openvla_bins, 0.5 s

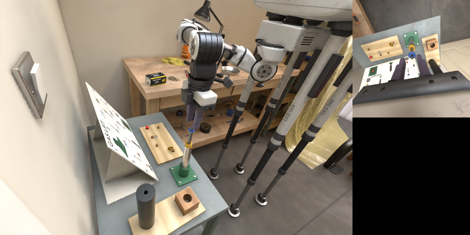R 53 12 528, -9 80 59, 44 56 -70, 31. Camera 593, 9 -80 -59

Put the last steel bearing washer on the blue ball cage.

83 81 177 128 128 128 81
